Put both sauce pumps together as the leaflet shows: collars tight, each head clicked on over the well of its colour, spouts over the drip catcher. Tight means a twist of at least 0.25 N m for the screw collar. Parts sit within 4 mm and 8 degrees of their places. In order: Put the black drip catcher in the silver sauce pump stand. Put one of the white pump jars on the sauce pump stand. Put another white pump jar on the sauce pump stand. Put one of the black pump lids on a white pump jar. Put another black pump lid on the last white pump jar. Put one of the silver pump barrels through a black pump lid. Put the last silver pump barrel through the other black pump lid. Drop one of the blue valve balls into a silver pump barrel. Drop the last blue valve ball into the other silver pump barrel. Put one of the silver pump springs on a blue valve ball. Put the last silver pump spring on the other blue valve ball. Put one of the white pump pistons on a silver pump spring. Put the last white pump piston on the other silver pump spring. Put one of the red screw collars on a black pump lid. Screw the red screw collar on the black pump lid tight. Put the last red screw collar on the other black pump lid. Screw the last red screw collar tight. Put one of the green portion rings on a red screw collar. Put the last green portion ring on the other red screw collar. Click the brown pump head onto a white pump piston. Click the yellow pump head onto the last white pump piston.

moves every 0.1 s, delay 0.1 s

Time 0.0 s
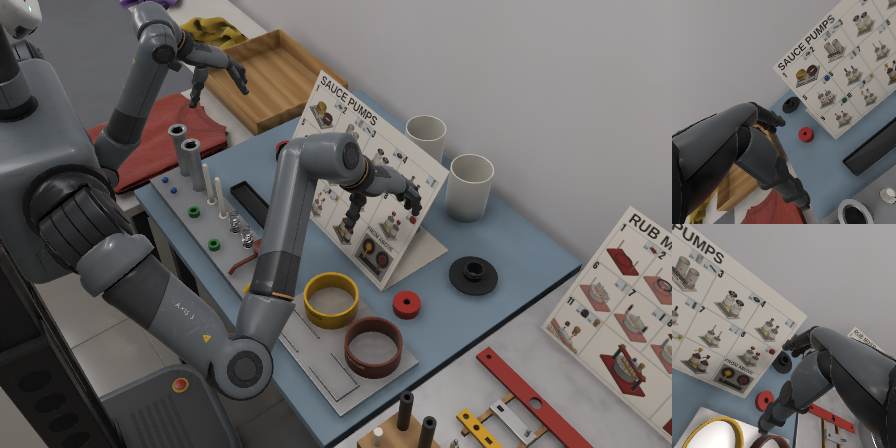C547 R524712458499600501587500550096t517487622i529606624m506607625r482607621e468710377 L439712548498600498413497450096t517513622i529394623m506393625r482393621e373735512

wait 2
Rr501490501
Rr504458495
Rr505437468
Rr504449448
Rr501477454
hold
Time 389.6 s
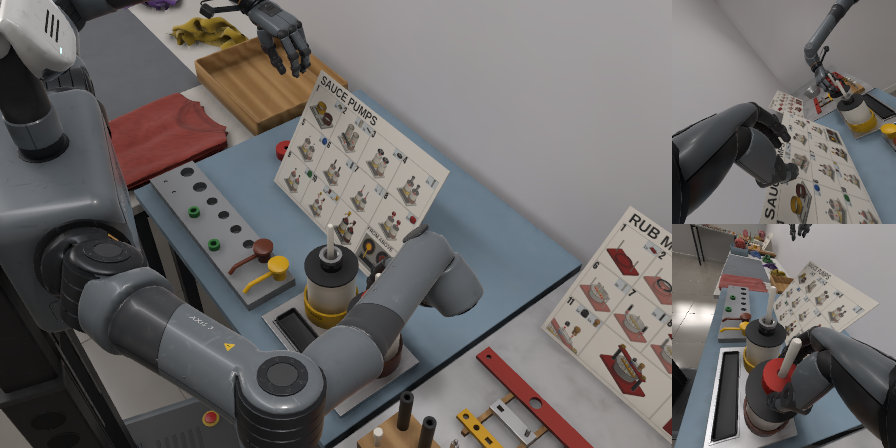C547 R523727417461592498496500600048t517514624i526579625m506578624r486543556e490654333 L481687537526594477428535560034t516479624i526428625m506428625r487460566e367660547

R499502499500514500500
R499502499500514500500
R500502499500514501500
R499502499500514501500
R499502499500514500500
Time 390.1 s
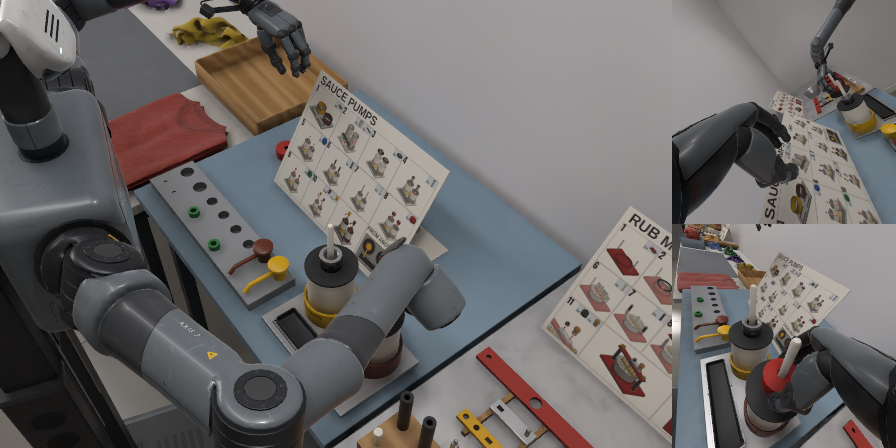C547 R523727417462592509525500597048t517514624i526579625m506578624r486543556e484651326 L481687537526594477428535560034t516479624i526428625m506428625r487460566e367660547

R499502499500514500500
R499502499500514500500
R499502499500515500500
R500502499500515500500
R499502499500514500500
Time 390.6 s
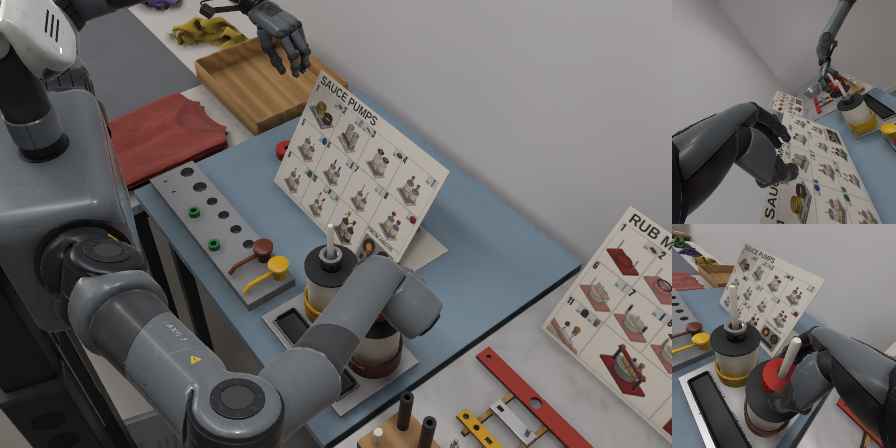C547 R523727417466592518547500588048t517514624i526579625m506578624r486543556e480648323 L481687537526594477428535560034t516479624i526428625m506428625r487460566e367660547

R499502499500514500500
R499502499500514500500
R499502499500514500500
R499502499500514500500
R499502499500514500500
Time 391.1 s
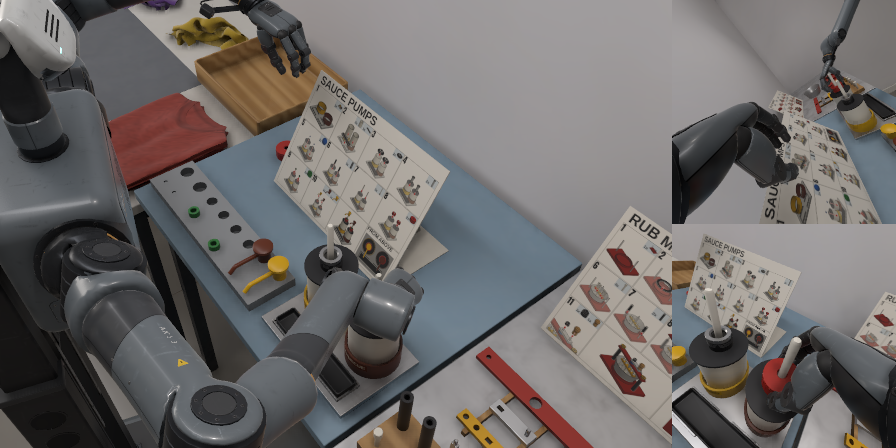C547 R523727417472592527570500572048t517514624i526579625m506578624r486543556e475646319 L481687537526594477428535560034t516479624i526428625m506428625r487460566e367660547

R499502500500515500500
R499502500500515500500
R499502500500514500500
R499502500500514500500
R499501500500514500500e498502498
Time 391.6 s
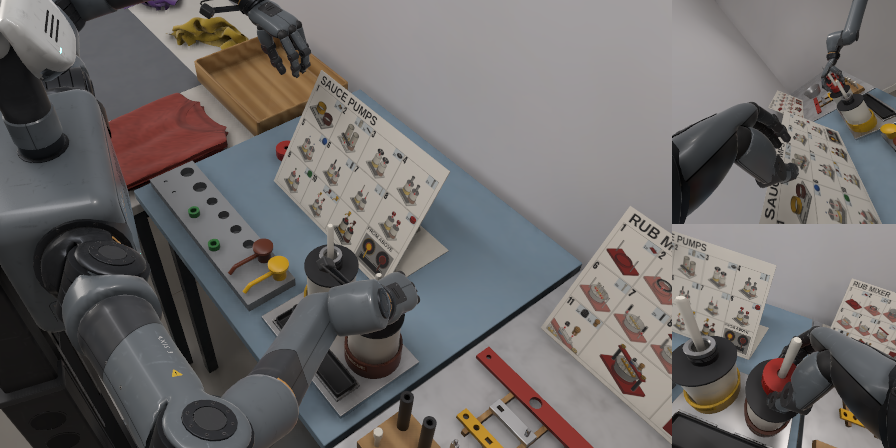C547 R522727417480592533586500551048t517514624i526579625m506578624r486543556e472648316 L481687537526594477428535560034t516479624i526428625m506428625r487460566e367660547

R499501500500514500500
R499502500500515500500
R499502500500515500500
R499501500500514500500
R499501500500514500500
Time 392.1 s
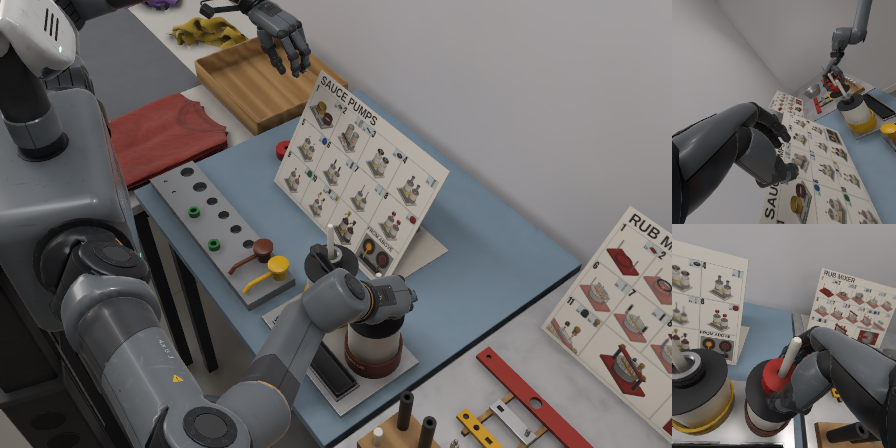C547 R522727417490592537596500527048t517514624i526579625m506578624r486543556e471650316 L481687537526594477428535560034t516479624i526428625m506428625r487460566e367660547

R499501500500514500500
R499501500500514500500
R499501500500514500500
R499501500500515500500
R500501500500513500500
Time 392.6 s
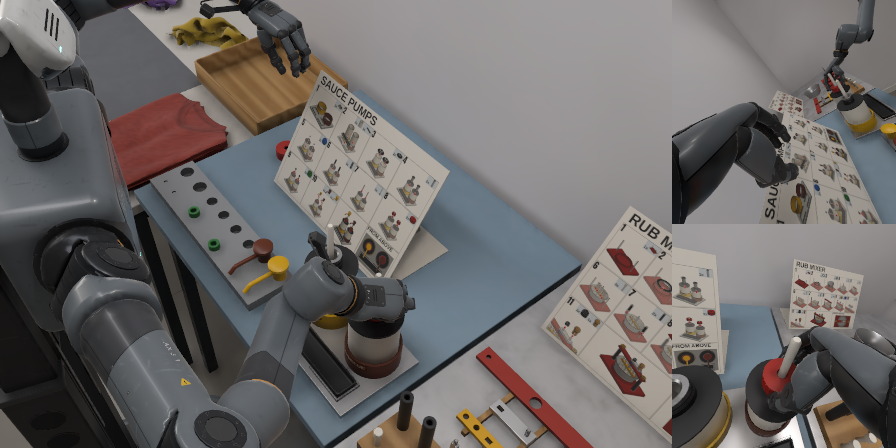C547 R522727417500592539600500501048t517514624i526579625m506578624r486543556e474653317 L481687537526594477428535560034t516479624i526428625m506428625r487460566e366660547

R500501500500510500500
R500501500499506500500
hold
hold
hold
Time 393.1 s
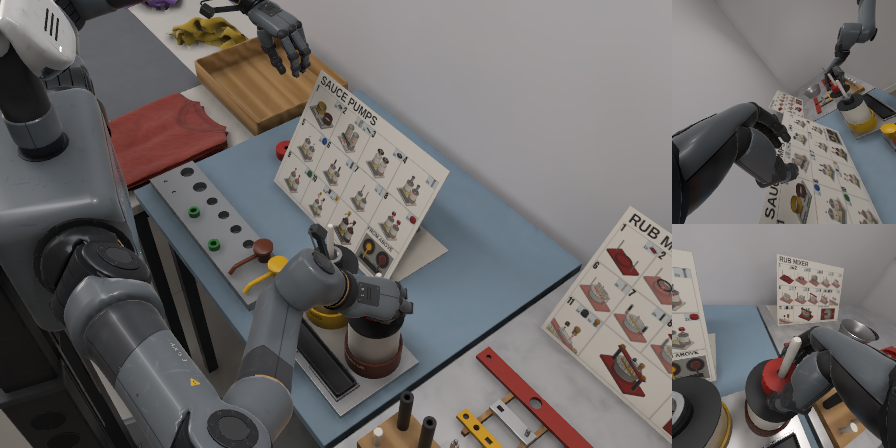C547 R522727417503592538600500491048t517514624i526579625m506578624r486543556e475655318 L481687537526594477428535560034t516479624i526428625m506428625r487460566e366660547

Rt501509499i500496499m500496499
Rt500499500i500499500m500499500
Ri500501500m500501500
Rt500499500i500502500m500502500
Rt500499500i500502500m500503500
Rt500498500i500503500m500503500
Rt500492500i501508500m500508500r500499504
Rt500492500i501508500m500509500r500499505
Rt500494500r500500506
Rt500498500r500499506
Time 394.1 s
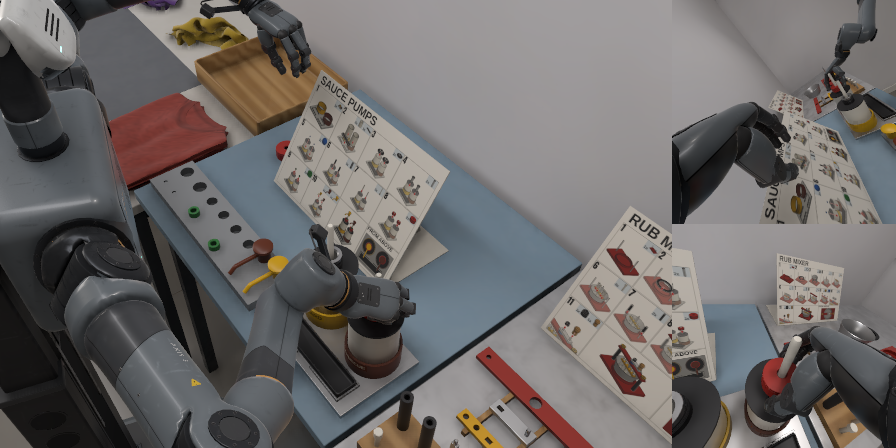C547 R522728417503592538600500491065t517505624i527587625m506587624r487542559e476655318 L481687537526594477428535560034t516479624i526428625m506428625r487460566e367660547

Ri500501500
Rr500499503
Rr500499502
hold
Rr500500501
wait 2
R500500500500497500500
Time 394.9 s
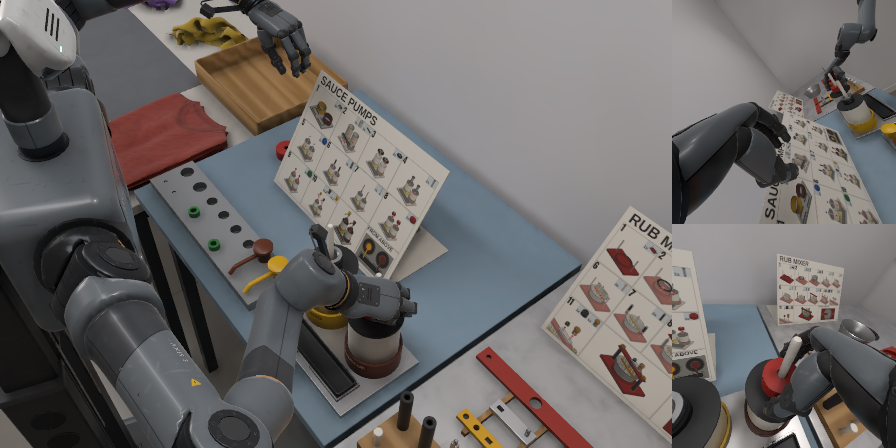C547 R522727417503592538600500491070t517503624i527590625m506590624r487540567e476655318 L481687537526594477428535560034t516479624i526428625m506428625r487460566e367660547

R500500500501492500500
R501500500501487500500
R501500500500484500500
R501500500500483500500
R501500500500483500500
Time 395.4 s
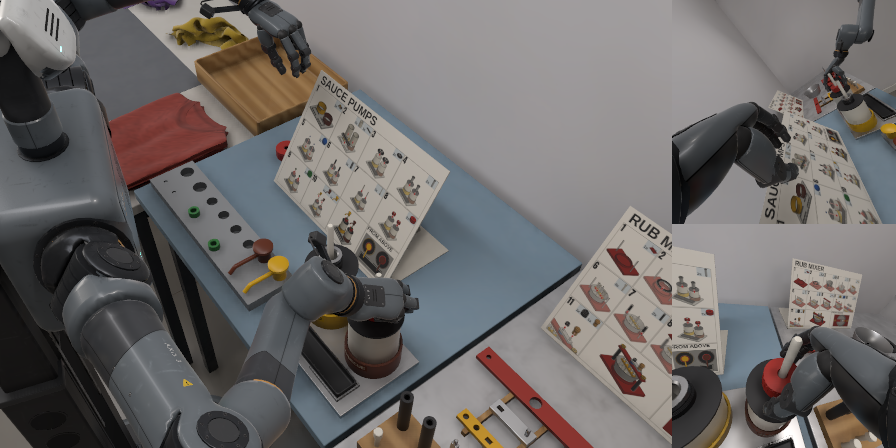C547 R522728418497592539600500508070t517503624i527590625m506590624r487540567e473653316 L481687537526594477428535560034t516479624i526428625m506428625r487460566e367660547

R501500500500483500500
R502500500500482500500
R501500500500482500500
R501500500500483500500
R501500500500483500500
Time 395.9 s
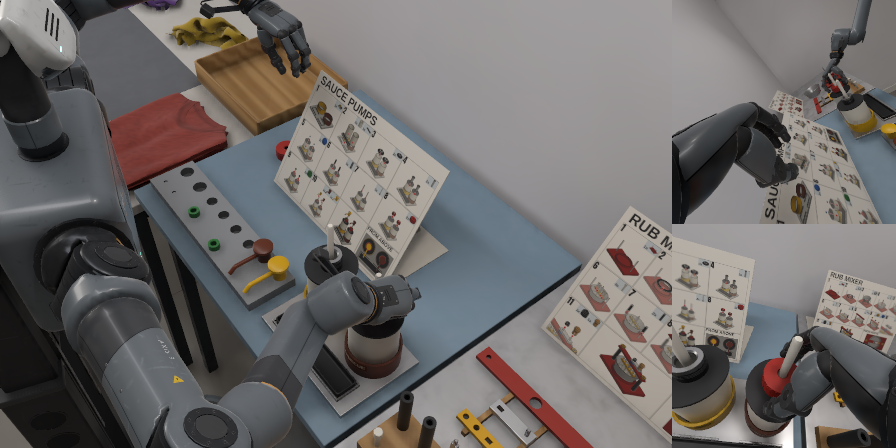C547 R522728417483592535590500543070t517503624i527590625m506590624r487540567e471649316 L481687537526594477428535560034t516479624i526428625m506428625r487460566e367660547

R501499500500483500500
R501499501500482500500
R501500501500482500500e509489509
R502500500500483500500
R501499500499483500500
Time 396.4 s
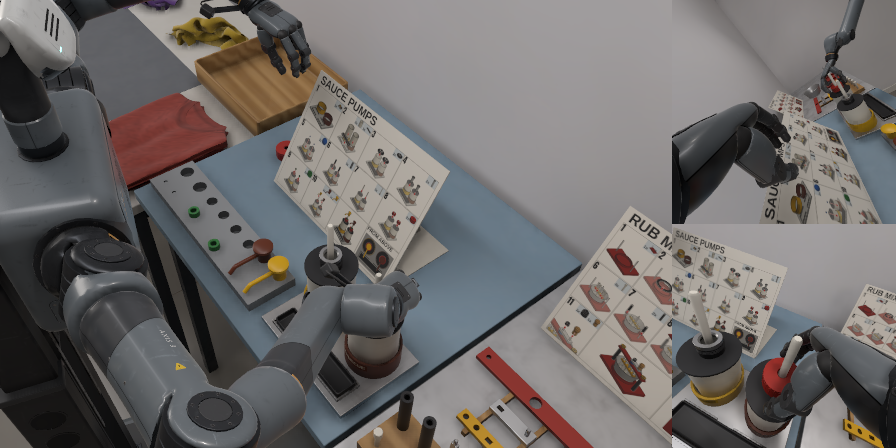C547 R523728417473592528572500569070t517503624i527590625m506590624r487540567e475644319 L481687537526594477428535560034t516479624i526428625m506428625r487460566e367660547

R499500501499482500500
R499500501500482500500
R500500501500482501500
R501500501500482501500
R500499501500482500500
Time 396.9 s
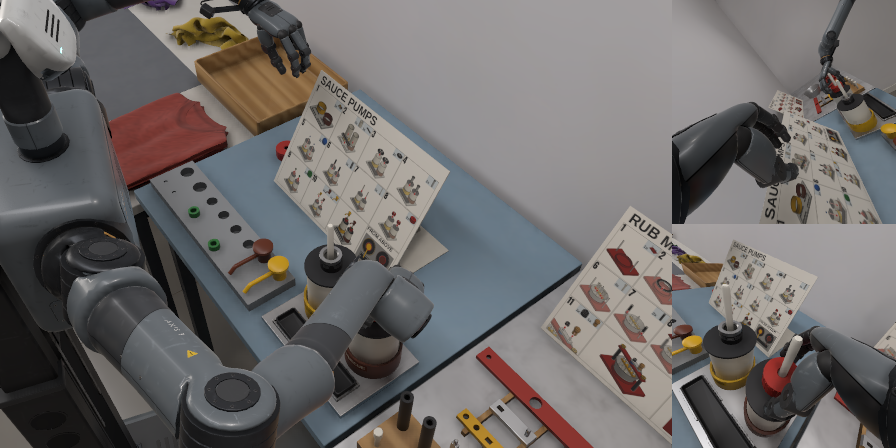C547 R523728417465592518546500589070t517503624i527590625m506590624r487540567e481646324 L481687537526594477428535560034t516479624i526428625m506428625r487460566e367660547

R500500501500482500500
R500500501500482500500
R500500501500482500500
R501499502500483500500e513505514
R501500502500483500500
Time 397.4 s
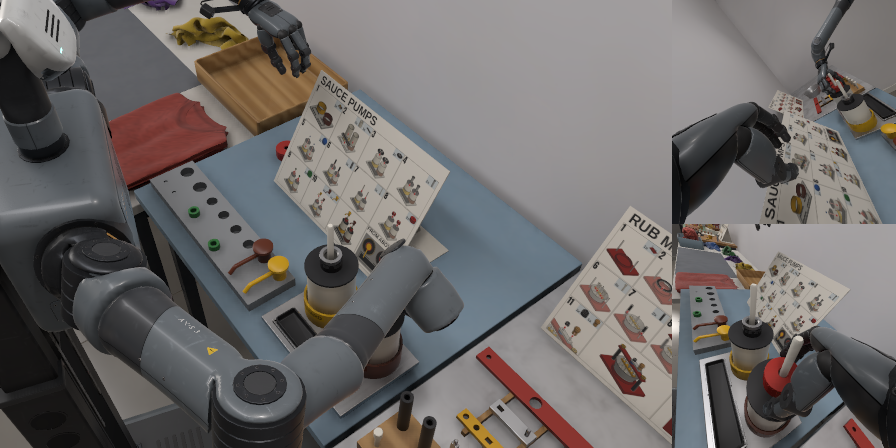C547 R523727417462592506514500599070t517503624i527590625m506590624r487540567e487651330 L481687537526594477428535560034t516479624i526428625m506428625r487460566e367660547

R501499501500483500500
R500500501499482500500
R500500501499482500500
R499500501500483500500
R499500501500483500500
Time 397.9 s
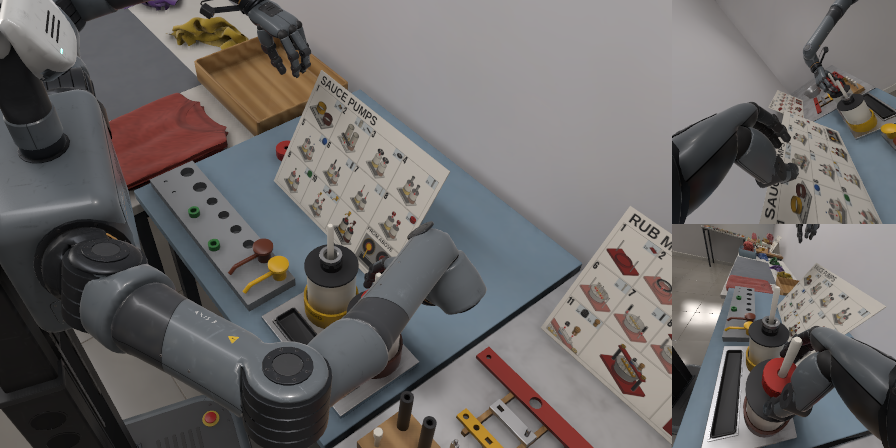C547 R524727417462592493482500598070t517503624i527590625m506590624r487540567e493654337 L481687537526594477428535560034t516479624i526428625m506428625r487460566e367660547

R500500501500483500500
R500500501500482500500e510504518
R499500501499482500500
R499500501499483500500
R499500501500483500500
